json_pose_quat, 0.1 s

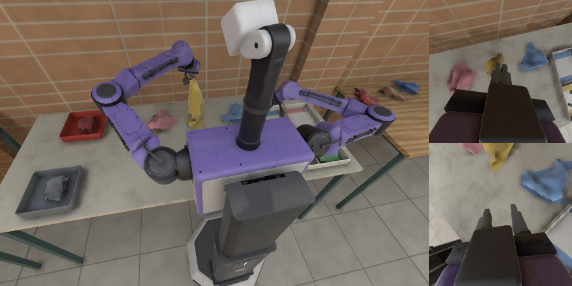R 430 -195 1013, 34 59 -74, 73 -66 -19, 44. L 627 68 1128, 54 -27 -80, -45 -89 0, 2. Base. Camera -283 189 1667, 63 -17 -76, -23 -97 3
{"right": {"position": [0.430, -0.195, 1.013], "rotation": [0.226, -0.864, -0.348, -0.285], "gripper": 0.044}, "left": {"position": [0.627, 0.068, 1.128], "rotation": [0.073, 0.922, -0.217, 0.312], "gripper": 0.002}, "base": [0.000, 0.000, 0.000]}

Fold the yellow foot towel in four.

{"right": {"position": [0.432, -0.176, 1.015], "rotation": [0.233, -0.841, -0.370, -0.318]}, "left": {"position": [0.604, 0.074, 1.170], "rotation": [0.079, 0.917, -0.215, 0.327], "gripper": 0.005}}
